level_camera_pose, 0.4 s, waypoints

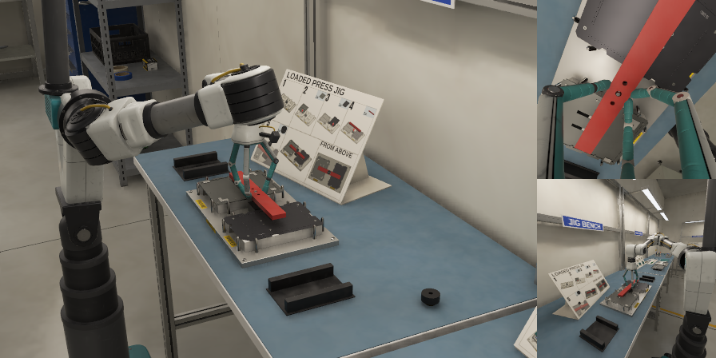R -69 767 1657, 0 100 0, -91 0 -40, 25, tips 0 -34 199, 7 9 196, -8 9 196. Base. Camera 1693, -1 40 92, 100 3 0
R483692664500600500409500460025t500500500i500500500m500500500 B500500500

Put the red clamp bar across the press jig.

R483694664500600500409501459010t500533490i501479496m499479496
